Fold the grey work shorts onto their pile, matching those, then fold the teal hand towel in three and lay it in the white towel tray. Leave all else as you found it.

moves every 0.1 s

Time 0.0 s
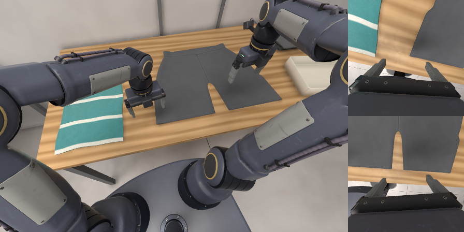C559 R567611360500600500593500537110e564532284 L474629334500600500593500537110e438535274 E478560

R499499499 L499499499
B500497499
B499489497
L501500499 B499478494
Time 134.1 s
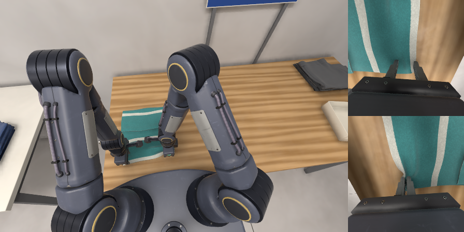C558 R492694319499600500490500599004e510559319 L441694311499600500510500401038e441557315 E492558

L500501501500500500496
L500502501500500500490
L500502501
L500501501500500500497
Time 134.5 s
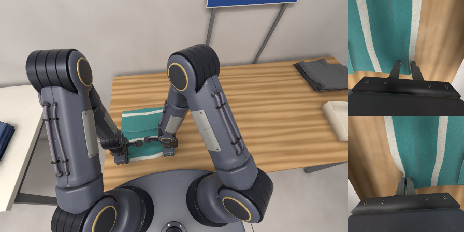C558 R492694319499600500490500599004e510559319 L441694311500600500510500401028e441557315 E492558

L500502502
L500502502500500500495
hold
L500502502500500500496
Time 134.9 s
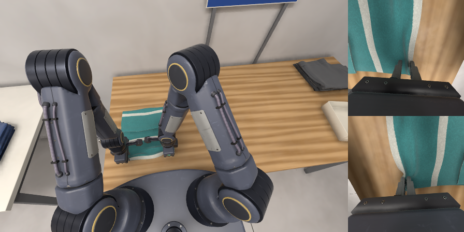C558 R492694319499600500490500599004e510559319 L441694312500600500510500401021e441557315 E492558

hold
L500502502501500500495
L500502502
L500501502500500500496
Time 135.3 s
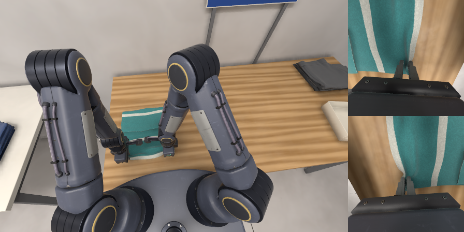C558 R492694319499600500490500599004e510559319 L441694313500600500510500401013e441557315 E492558

L500502503
L500502503500500501497
hold
L500502502
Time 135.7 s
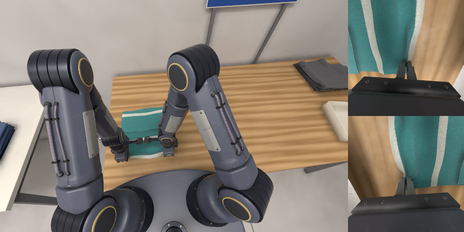C558 R492694319499600500490500599004e510559319 L441694314499600500510500401005e442557315 E492558

L500501502
L500502502
L500502501501500500490
hold
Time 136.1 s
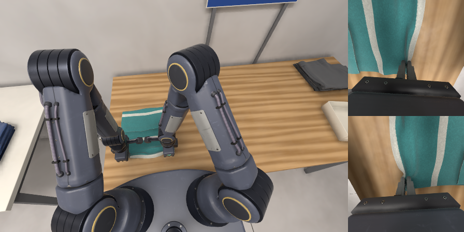C558 R492694319499600500490500599004e510559319 L441694314499600500510500401004e442557315 E492558

hold
hold
hold
R501499500500500499500 L500499501500500500500
R501495501499500499500 L500495502499500500500
